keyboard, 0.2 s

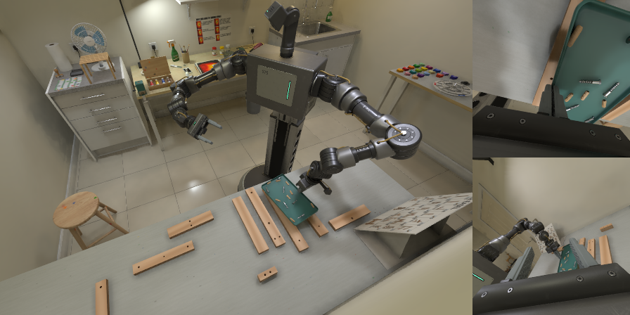R -109 615 727, 80 0 -60, -52 49 -70, 70. L 303 889 614, -18 97 19, -84 -5 -53, 2. Base. Camera 975, -1 73 69, 100 2 0

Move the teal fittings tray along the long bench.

L> a1 w12 e8 x2
